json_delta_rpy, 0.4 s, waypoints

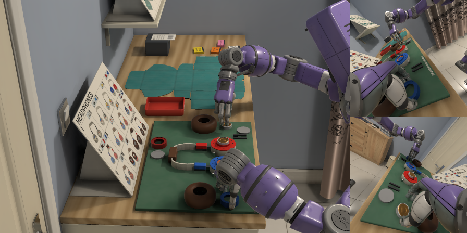R 506 -214 49, 1 5 -100, 23 97 5, 52, tips 15 13 124, 24 80 125, 6 80 126, -10 41 66. L 499 223 29, 1 -4 -100, -15 99 -5, 47, tips 15 -15 124, 24 -77 125, 6 -77 125, -10 -41 58. Base. Camera 537 1467 988, 8 -87 -48, -100 -8 -3

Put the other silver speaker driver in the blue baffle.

{"right": {"position": {"x": 0.1, "y": -0.4, "z": -4.0}, "rotation": {"roll": -0.1, "pitch": 0.1, "yaw": -0.1}, "thumb": {"thumb_x": 0.0, "thumb_y": 0.3, "thumb_z": 0.0}, "index": {"index_x": 0.0, "index_y": 0.2, "index_z": 0.0}, "middle": {"middle_x": 0.0, "middle_y": 0.1, "middle_z": 0.0}, "ring": {"ring_x": 0.0, "ring_y": 0.0, "ring_z": 0.1}}, "left": {"position": {"x": 0.0, "y": 0.1, "z": 4.0}, "grip": 0.34, "thumb": {"thumb_x": 1.0, "thumb_y": -15.3, "thumb_z": -2.0}, "index": {"index_x": -0.8, "index_y": 7.6, "index_z": -1.0}, "middle": {"middle_x": -0.1, "middle_y": 7.6, "middle_z": -1.8}, "ring": {"ring_x": 0.0, "ring_y": -1.2, "ring_z": -2.4}}, "base": {"forward": 0.0, "left": 0.1, "turn_left": 0.0}}
